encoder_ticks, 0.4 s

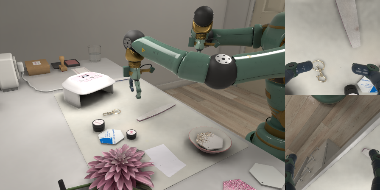R joints 91 14 -64 108 88 -115 1, 358 17 133, 0 0 -100, 0 100 0, 83, tips 0 -50 96, 0 49 97. L joints 89 30 -62 58 69 -103 -34, 547 212 69, 0 0 -100, -54 84 0, 41, tips 0 26 84, 0 -26 85. Torso joints 218. Camera 380 802 350, 21 -89 -41, -97 -24 2
3086,2208,1319,3273,3055,736,2061,83,0,-50,96,0,49,97,3059,2392,1346,2708,2837,871,1659,41,0,26,84,0,-26,85,218

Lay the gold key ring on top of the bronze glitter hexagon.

3118,2205,1325,3291,3074,730,2088,83,0,-49,96,0,49,97,3133,2405,1363,2743,2859,800,1682,41,0,26,84,0,-26,85,173
